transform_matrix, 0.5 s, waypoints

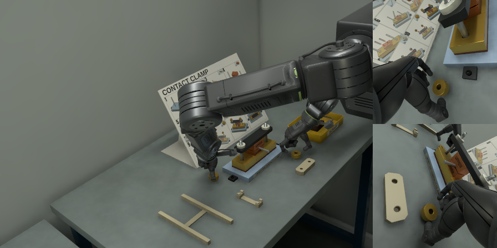R 359 -104 24, -1 -1 -100, 71 70 -2, 34, tips 12 8 93, 13 71 93, 5 37 62, -8 34 55, -18 33 50. L 512 154 24, -2 2 -100, -70 72 2, 34, tips 13 -8 92, 13 -71 93, 5 -37 62, -8 -34 55, -18 -33 50. Base. Camera -260 971 832, 64 -60 -48, -72 -68 -11
right matrix: -0.700 0.714 -0.014 0.359 0.714 0.700 -0.015 -0.104 -0.001 -0.020 -1.000 0.024; gripper: 0.034; thumb: 0.012 0.008 0.093; index: 0.013 0.071 0.093; middle: 0.005 0.037 0.062; ring: -0.008 0.034 0.055; little: -0.018 0.033 0.050
left matrix: -0.715 -0.699 -0.017 0.512 -0.699 0.715 0.016 0.154 0.001 0.023 -1.000 0.024; gripper: 0.034; thumb: 0.013 -0.008 0.092; index: 0.013 -0.071 0.093; middle: 0.005 -0.037 0.062; ring: -0.008 -0.034 0.055; little: -0.018 -0.033 0.050
base: 0.000 0.000 0.000

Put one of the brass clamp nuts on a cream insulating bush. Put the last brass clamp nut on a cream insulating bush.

right matrix: -0.699 0.715 -0.009 0.358 0.715 0.699 -0.013 -0.106 -0.003 -0.016 -1.000 0.011; gripper: 0.026; thumb: 0.013 0.013 0.091; index: 0.014 0.066 0.091; ring: -0.008 0.034 0.056
left matrix: -0.715 -0.699 -0.017 0.512 -0.699 0.715 0.016 0.154 0.001 0.023 -1.000 0.011; gripper: 0.025; thumb: 0.013 -0.014 0.090; index: 0.013 -0.066 0.091; little: -0.018 -0.033 0.049
